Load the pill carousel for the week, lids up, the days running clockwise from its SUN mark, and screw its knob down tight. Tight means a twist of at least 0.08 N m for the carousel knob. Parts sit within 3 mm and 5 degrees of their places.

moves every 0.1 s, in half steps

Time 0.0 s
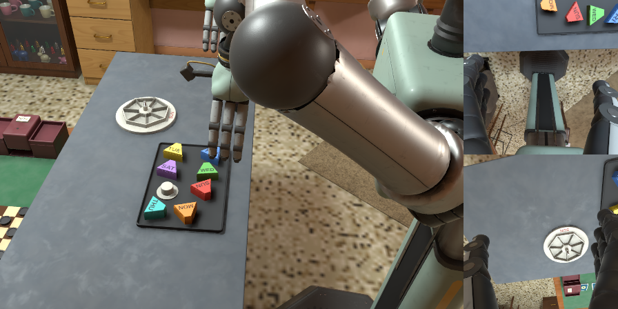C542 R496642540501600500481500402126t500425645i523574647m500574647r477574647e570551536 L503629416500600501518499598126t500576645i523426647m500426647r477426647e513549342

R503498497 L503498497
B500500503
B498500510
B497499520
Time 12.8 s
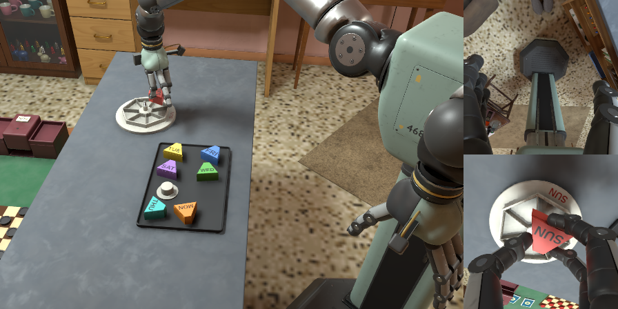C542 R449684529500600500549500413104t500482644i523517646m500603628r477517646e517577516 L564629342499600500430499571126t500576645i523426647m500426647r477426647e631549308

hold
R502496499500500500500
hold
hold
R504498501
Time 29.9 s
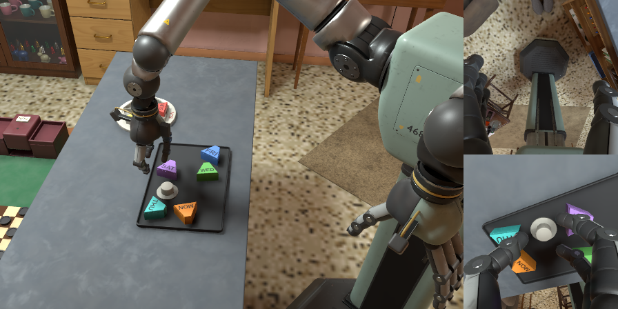C542 R457682446500600500529500596110t500475645i523527647m500603628r477527646e502561484 L564629342499600500430499571126t500576645i523426647m500426647r477426647e630549308

R525506430500440500500
R524510432500444500500
R523512436500448500500
R519514449498458499500e486508463
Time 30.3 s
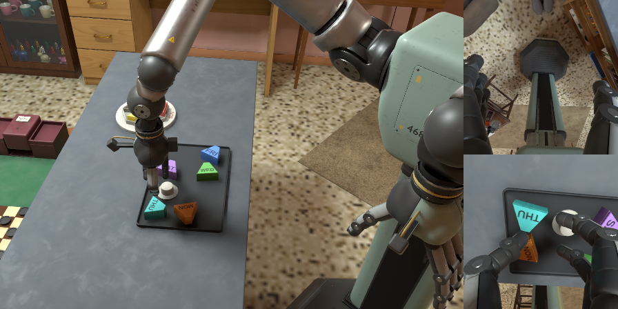C542 R461685431500600501486499599110t500475645i523527647m500603628r477527646e499559471 L564629342499600500430499571126t500576645i523426647m500426647r477426647e630549308

R516516459498466501500e483520478
R512516474498478501500e486520485
R508514488500490500500e489514486
R504508495500496500500e495508490
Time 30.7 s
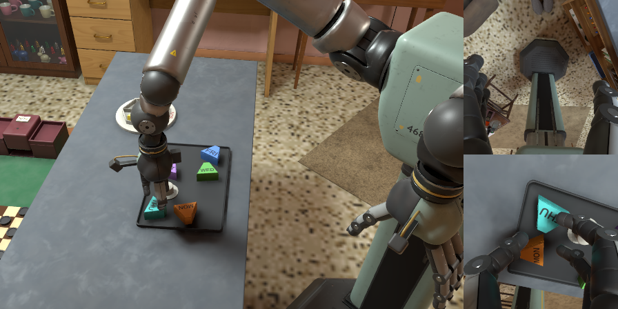C542 R463689425500600500469500595110t500475645i523527647m500603628r477527646e496563468 L564629342499600500430499571126t500576645i523426647m500426647r477426647e630549308

R502500499
hold
hold
hold
hold
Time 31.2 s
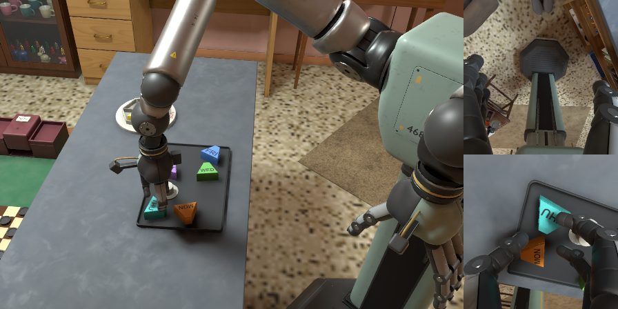C542 R463689424500600500468500595110t500475645i523527647m500603628r477527646e496563468 L564629342499600500430499571126t500576645i523426647m500426647r477426647e630549308

R501498502
hold
hold
hold
R496508501500502500500
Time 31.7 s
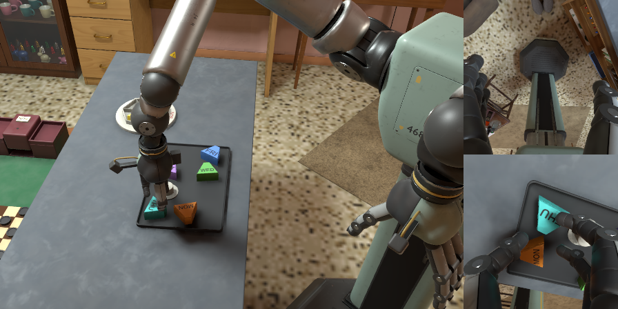C542 R463689425500600500468500595110t500475645i523527647m500603628r477527646e497563468 L564629342499600500430499571126t500576645i523426647m500426647r477426647e630549308

R491518504500504500500
R490528505500504500500
R495530503
R499528502
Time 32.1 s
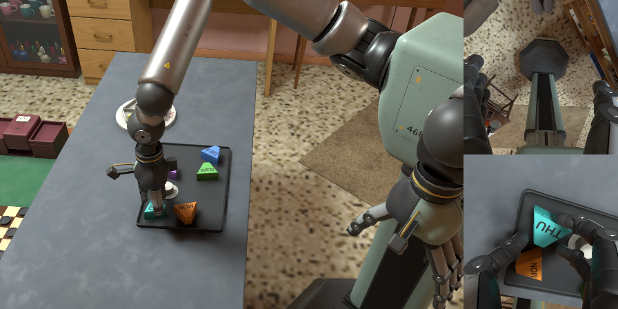C542 R460696425501600500470500596110t500475645i523527647m500603628r477527646e494567466 L564629342499600500430499571126t500576645i523426647m500426647r477426647e630549308

R502522501
R502510501
hold
hold
R504498499
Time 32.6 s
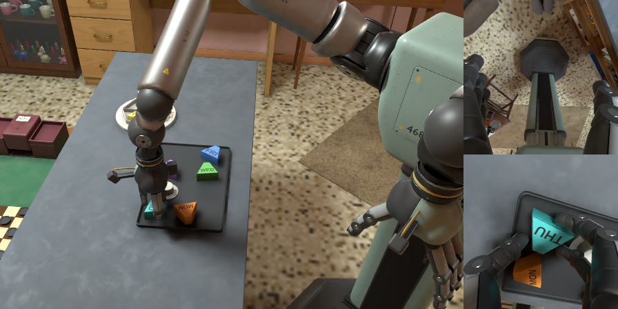C542 R460698426500600500470500595110t500475645i523527647m500603628r477527646e493569465 L564629342499600500430499571126t500576645i523426647m500426647r477426647e630549308

hold
Rt500507500i500491500r500492501
hold
Rr500493500
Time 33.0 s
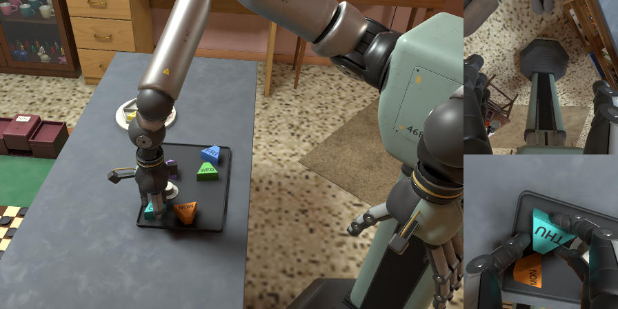C542 R460698425500600500470500595106t500479645i523521647m500603628r477522647e493569465 L564629342499600500430499571126t500576645i523426647m500426647r477426647e630549308

hold
Rt500502500
Rt500503499i500498499r500496499
Rt500504499i500497499r500495499
Rt500505499i500496499r500494499
Rt500506499i500496499r500494499
Rt500506498r500494498
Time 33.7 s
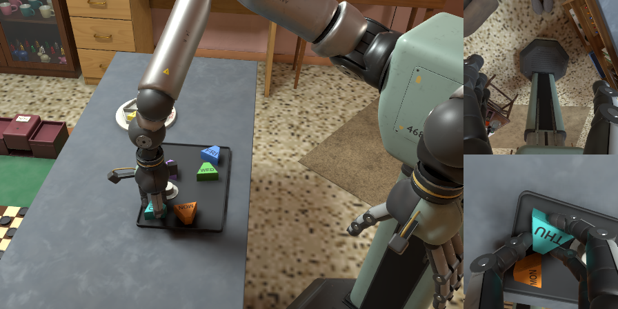C542 R460698425500600500470500595103t500482645i523518647m500603628r477518647e493569465 L564629342499600500430499571126t500576645i523426647m500426647r477426647e630549308

Rr500495498
hold
hold
R502482501
R502464501
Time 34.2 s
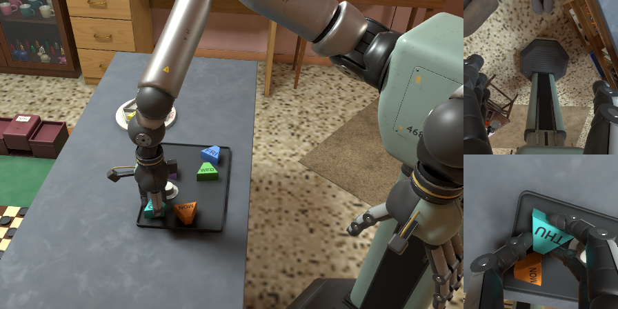C542 R460696425500600500470500596103t500482645i523518647m500603628r477518647e493568466 L564629342499600500430499571126t500576645i523426647m500426647r477426647e630549308

R501446504
R499436516500502500500
R491434545500504500500
R482442576502506501500
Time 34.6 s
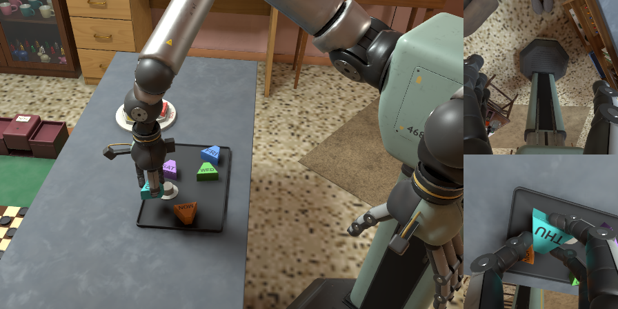C542 R459683432500600500472500596103t500482645i523518647m500603628r477518647e498561472 L564629342499600500430499571126t500576645i523426647m500426647r477426647e630549308

R475460595500506500500
R470478602500508500500
R472490604502508501500
R472494604502508501500
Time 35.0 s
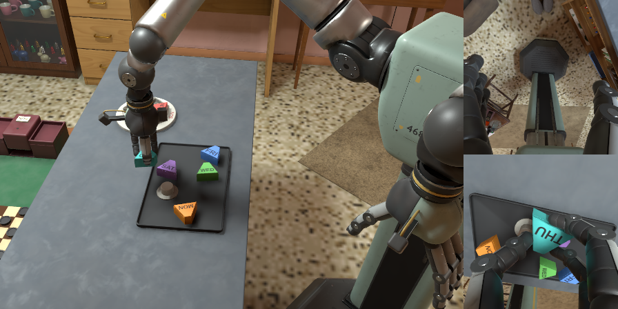C542 R452679454500600500478500597103t500482645i523518647m500603628r477518647e504559485 L564629342499600500430499571126t500576645i523426647m500426647r477426647e630549308

R472496602502508501500
R472498602502506501500
R472498604500506500500
R472498604500508500500
